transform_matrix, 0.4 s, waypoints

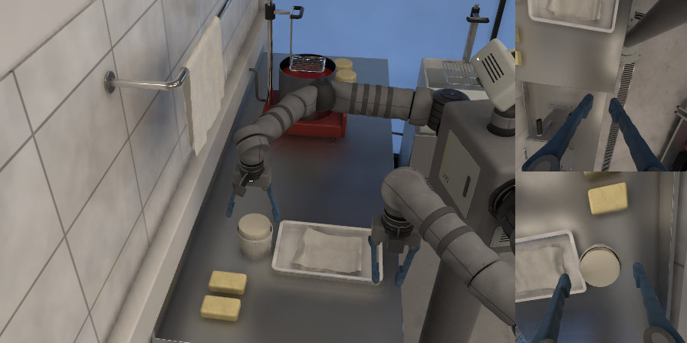R 621 -129 138, 0 0 -100, 96 -29 0, 124. L 359 250 254, 0 0 -100, -95 30 0, 33. Camera 731 1034 1168, -9 -80 -60, -99 12 -2
right matrix: 0.289 0.957 0.001 0.621 0.957 -0.289 0.000 -0.129 0.000 0.000 -1.000 0.138; gripper: 0.124
left matrix: -0.303 -0.953 0.001 0.359 -0.953 0.303 0.003 0.250 -0.003 0.000 -1.000 0.254; gripper: 0.033

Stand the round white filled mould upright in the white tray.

right matrix: 0.289 0.957 0.000 0.620 0.957 -0.289 0.000 -0.129 0.000 0.000 -1.000 0.095
